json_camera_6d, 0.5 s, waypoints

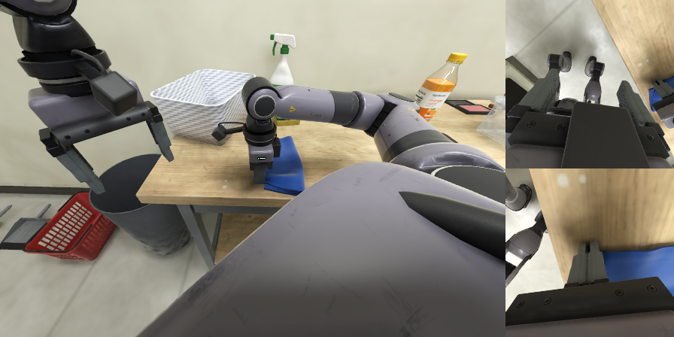R 15 24 465, 1 72 69, -7 -69 72, 5. L -188 -4 280, 0 73 68, 73 -47 50, 94. Camera 351, 0 -73 -68
{"right": {"position": [0.015, 0.024, 0.465], "rotation": [-0.997, 0.057, -0.048, -0.074, -0.690, 0.720], "gripper": 0.005}, "left": {"position": [-0.188, -0.004, 0.280], "rotation": [-0.683, -0.499, 0.533, 0.730, -0.466, 0.499], "gripper": 0.094}}

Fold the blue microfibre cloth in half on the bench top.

{"right": {"position": [0.016, 0.033, 0.458], "rotation": [-0.997, 0.062, -0.053, -0.082, -0.691, 0.718], "gripper": 0.032}, "left": {"position": [-0.189, -0.004, 0.280], "rotation": [-0.683, -0.498, 0.534, 0.730, -0.467, 0.499], "gripper": 0.094}}
